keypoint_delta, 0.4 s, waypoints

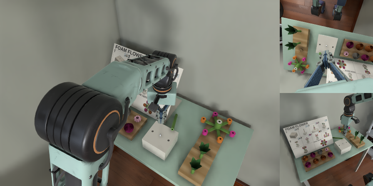R 49 635 449, 0 100 0, -99 0 16, 0. Base. Camera 842, -4 73 68, 100 6 0

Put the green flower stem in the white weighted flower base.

R500500500491500486509500513 B500501500
